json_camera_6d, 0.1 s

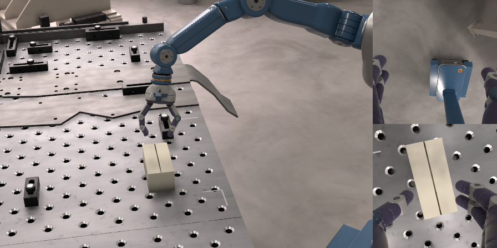R -87 22 1911, -8 98 20, -100 -7 -2, 58, tips 0 -39 146, 12 36 147, -12 37 147. L 547 194 1433, 2 87 50, -81 -27 51, 126, tips 0 75 145, 12 -74 147, -12 -74 147. Camera 1971, -2 -87 -50
{"right": {"position": [-0.087, 0.022, 1.911], "rotation": [0.006, 0.201, -0.980, -0.997, -0.075, -0.021], "gripper": 0.058, "thumb": [0.000, -0.039, 0.146], "index": [0.012, 0.036, 0.147], "middle": [-0.012, 0.037, 0.147]}, "left": {"position": [0.547, 0.194, 1.433], "rotation": [-0.583, 0.417, -0.697, -0.812, -0.274, 0.515], "gripper": 0.126, "thumb": [0.000, 0.075, 0.145], "index": [0.012, -0.074, 0.147], "middle": [-0.012, -0.074, 0.147]}}

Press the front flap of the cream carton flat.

{"right": {"position": [-0.084, -0.012, 1.905], "rotation": [0.003, 0.205, -0.979, -0.997, -0.070, -0.017], "gripper": 0.096, "thumb": [0.000, -0.063, 0.146], "index": [0.012, 0.061, 0.147], "middle": [-0.012, 0.061, 0.147]}, "left": {"position": [0.547, 0.194, 1.433], "rotation": [-0.583, 0.415, -0.699, -0.812, -0.274, 0.515], "gripper": 0.126, "thumb": [0.000, 0.075, 0.145], "index": [0.012, -0.074, 0.147], "middle": [-0.012, -0.074, 0.147]}}
